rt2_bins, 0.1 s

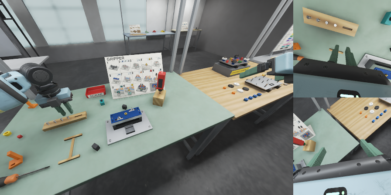R 517 -423 315, 71 -10 -70, -15 -99 0, 110. L 521 399 115, 0 0 -100, 45 -89 0, 22. Base. Head 0 40. Camera 192 0 487, 76 0 -64, 0 -100 0

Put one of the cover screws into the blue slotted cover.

0 128 128 128 128 128 128 0 127 146 126 129 128 154 204 128 128 128 128 128
